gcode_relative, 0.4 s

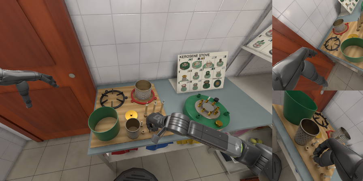R 345 -55 62, 0 0 -100, 75 66 0, 1, tips 15 37 124, 24 54 126, 6 53 126, -10 40 66, -22 39 59. L 332 417 313, 1 0 -100, -97 26 -1, 96, tips 15 12 123, 21 -106 124, 4 -106 125, -13 -107 122, -28 -104 102. Base. Head 5 45. Camera 71 9 632, 70 6 -71, 9 -100 0

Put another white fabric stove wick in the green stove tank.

T1 G91 G1 X2.1 Y-3.3 Z31.2 A0.0 B0.0 C0.0 S0.0
T1 M100 (thumb) 1.0 5.3 -1.5
T1 M100 (index) -1.5 -2.1 -1.4
T1 M100 (middle) 0.1 -1.2 -1.1
T1 M100 (ring) 0.0 -0.1 -2.3
T1 M100 (little) 1.0 0.0 -1.2
